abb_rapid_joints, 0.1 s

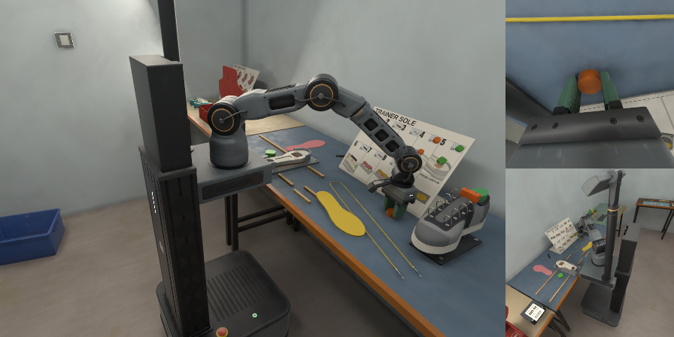R joints 45 66 65 0 50 -32, 472 -408 23, 0 0 -100, 22 98 0, 35. Torso joints 519. Base. Camera -367 -874 599, 46 76 -45, 86 -51 1
MoveAbsJ [44.7,65.6,64.6,0.1,49.9,-32.3], vmax, fine, tool0;
g_MoveTo 34.8;
Set_torso [519.5];
Set_base [0.0,0.0,0.0];

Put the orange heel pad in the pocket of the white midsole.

MoveAbsJ [44.8,64.6,65.0,0.1,50.3,-32.3], vmax, fine, tool0;
g_MoveTo 0.5;
